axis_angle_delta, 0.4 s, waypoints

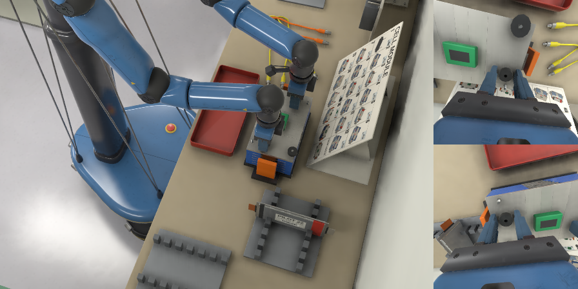R 548 -168 121, 0 0 -100, 1 100 0, 37. L 598 0 122, 0 0 -100, 1 100 0, 37. Base. Camera 704 -1035 1677, -16 46 -87, 95 31 -2

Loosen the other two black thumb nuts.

right position: 0.0 0.0 1.6; rotation: 0.00 0.01 -1.00 1.5
left position: -0.1 0.0 1.6; rotation: -0.01 0.00 -1.00 2.0
base: 0.0 0.0 0.0
